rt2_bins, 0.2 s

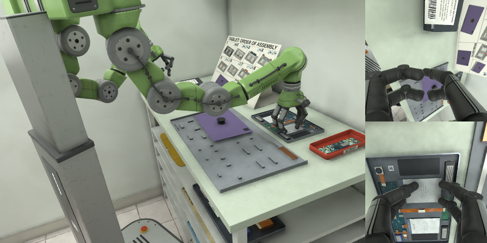R 561 -436 22, 0 0 -100, -90 43 0, 35, tips 18 -20 143, 18 31 146, -18 31 146, -18 -50 147. L 470 131 179, 35 -34 -87, 75 -45 48, 0, tips 0 0 147, 18 -11 108, -18 -11 108, -18 11 109. Base. Camera -306 -848 540, 58 68 -45, 72 -68 -12

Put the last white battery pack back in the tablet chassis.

0 128 128 127 128 128 128 214 128 128 128 128 128 128 128 128 128 128 128 128 128 128 128 128 128 128 255 128 128 128 128 128 128 128 128 128 128 128 128 128 128 128
